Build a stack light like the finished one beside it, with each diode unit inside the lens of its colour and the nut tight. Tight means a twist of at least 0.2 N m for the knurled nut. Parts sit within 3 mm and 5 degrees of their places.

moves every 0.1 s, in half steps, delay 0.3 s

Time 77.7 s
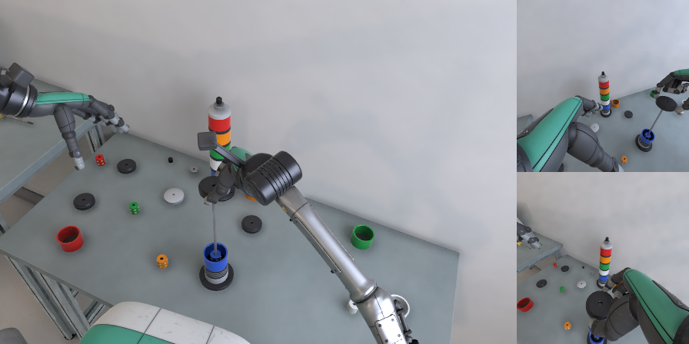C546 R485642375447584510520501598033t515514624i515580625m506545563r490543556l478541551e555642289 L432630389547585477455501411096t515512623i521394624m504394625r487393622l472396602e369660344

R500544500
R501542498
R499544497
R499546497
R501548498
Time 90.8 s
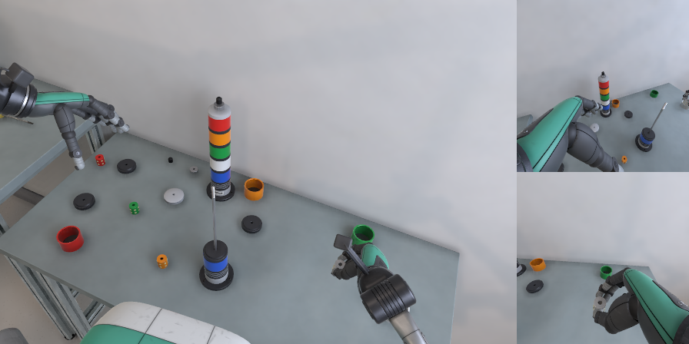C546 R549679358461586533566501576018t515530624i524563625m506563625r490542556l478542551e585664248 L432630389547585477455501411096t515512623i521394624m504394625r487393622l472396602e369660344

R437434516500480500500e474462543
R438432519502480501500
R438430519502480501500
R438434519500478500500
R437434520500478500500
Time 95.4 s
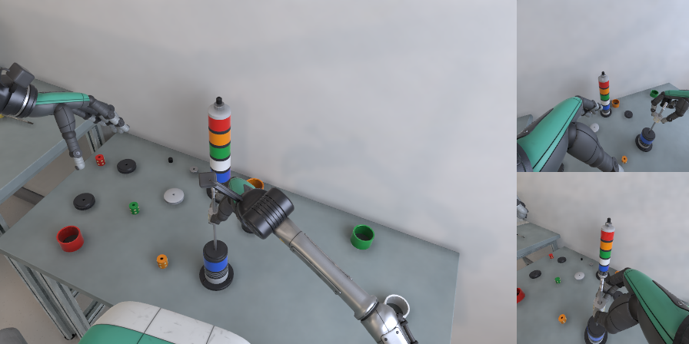C546 R485662375449585511520500598017t515530624i524562625m506562625r490543556l478542551e561647286 L432630389547585477455500411096t515512623i521394624m504394625r487393622l472396602e368660344

R499552497
R499552497
R501554498
R501546498
R501538498
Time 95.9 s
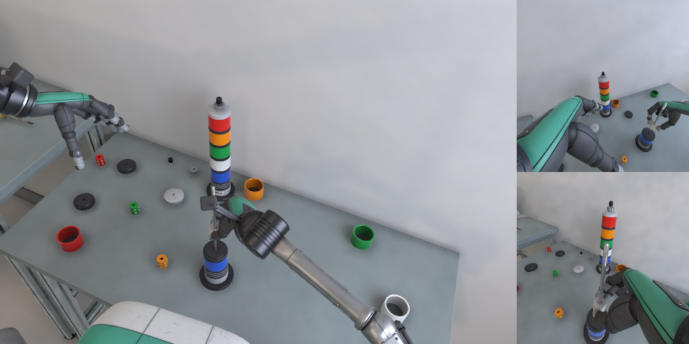C546 R485676375449585511520500598017t515530624i524563625m506563625r490543556l478542551e565651286 L432630389547585477455501411096t515512623i521394624m504394625r487393622l472396602e368659343

R499530497
R498524499
R498516499
R499510497
hold
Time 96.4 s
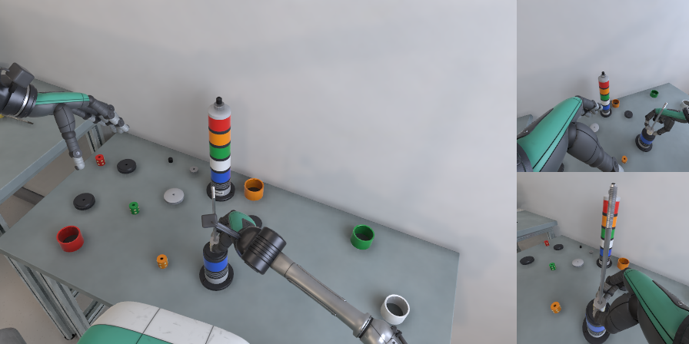C546 R485687375449585510520500598017t515531624i524563625m506563625r490543556l478542551e567656286 L432630389547585477455500411096t515512623i521394624m504394625r487393622l472396602e368660343

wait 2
Rt500505499i500497499m500497499
Rt499500500i500500501m500499500
Rt500499500i500501500m500501500
Rt500498500i500501500m500502500
Rt500498500i500502499m500502500
R500500500t500497500i500503500m500503500
Rt500492500i499510500m500509500r500498504l501498502
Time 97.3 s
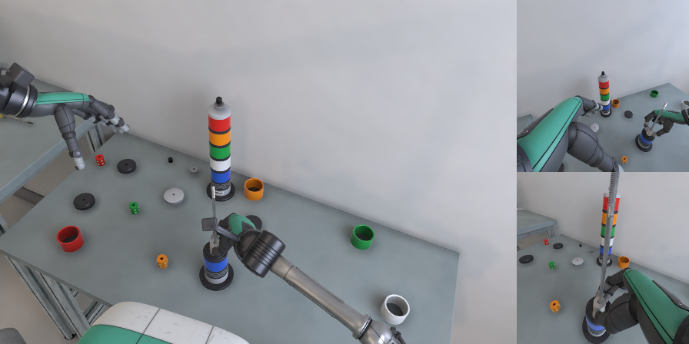C546 R485689375449585511520500598019t515530624i524564626m507563625r490543556l478542551e567657286 L432630389547585477455500411096t515512623i521394624m504394625r487393622l472396602e368660343

Rt500490500i500510500m500510500r500499503l500499503
Ri500507500r500498507l501498506
Rr500500504l500499504
Rr500500504
Rr500500502l500500502
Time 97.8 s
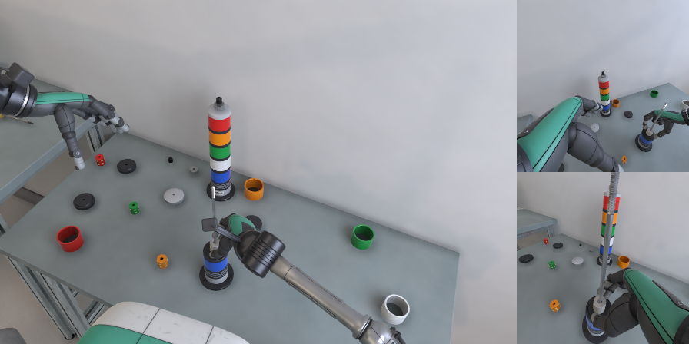C546 R485689375449585510520500598036t515522624i524573625m507573625r490542558l478541553e567657287 L432630389547585477455501411096t515512623i521394624m504394625r487393622l472396602e368660343

Rr500500502
hold
Rr500499501l501500501
Rr500499501
Rl500500501
R508498498r500500501
R522494494r500500501
R540488491e520498475
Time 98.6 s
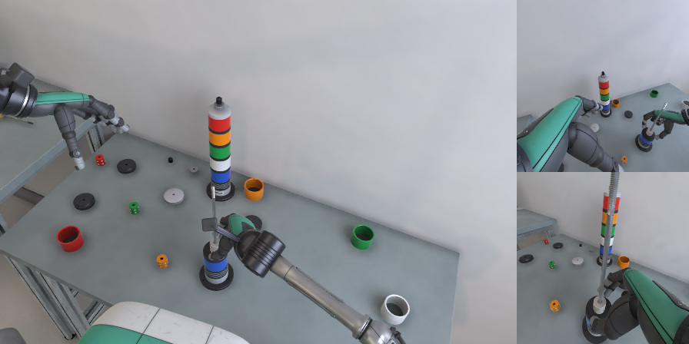C546 R485689375449585510520500598043t515518624i524576626m507576625r490541565l479540559e567657287 L432630389547585477455500411096t515512623i521394624m504394625r487393622l472396602e368660343

R556486489 Le502502501
R571486487500502500500e533508457
R585494486498504499500
R592494483500508500500
R593504477500510500500
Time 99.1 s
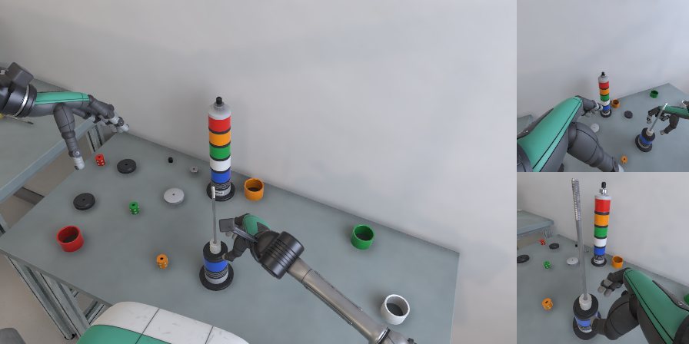C546 R495687373449585511520500598043t515518624i524576626m507576625r490540566l478540559e571657282 L432630389547585477455501411096t515512623i521394624m504394625r487393622l472396602e368659343

R593512477500512500500t500494500i500506500m500506500
R594514479500514500500t500489500i500511500m500511500e530518439
R594514479500514500500t500485500i500515500m500515500
R592508478500512500500
R592508478500512500500
